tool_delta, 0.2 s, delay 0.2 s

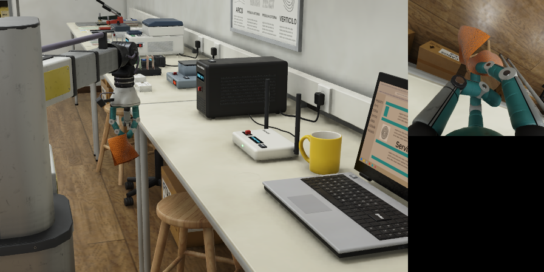R -238 492 1749, 0 100 -1, -27 0 96, 14, tips 0 28 100, 9 3 146, -7 3 146. Camera 510, 0 27 96, 100 0 0

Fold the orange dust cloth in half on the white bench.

R500500500500500500486t500500502i495499498m504499498
